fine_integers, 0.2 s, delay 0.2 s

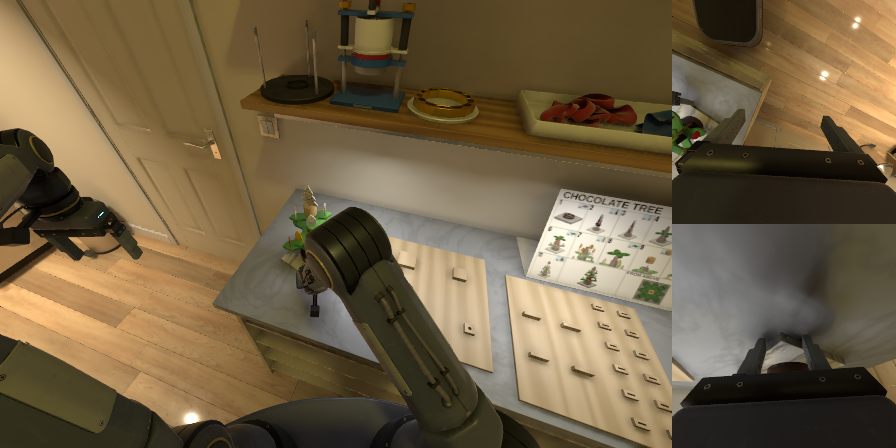R 523 50 878, 51 4 -86, -8 100 0, 52. L 400 464 1188, 0 0 -100, 0 100 0, 110. Base. Camera 53 0 1611, 70 -2 -71, -3 -100 0
52298,5043,87781,-998,26059,225,5213,39973,46422,118817,-2,-31399,6,11000,0,0,0

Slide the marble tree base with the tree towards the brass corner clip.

53527,4937,87891,-938,26005,221,5167,40006,46416,118807,-1,-31391,-3,11000,3,10,1
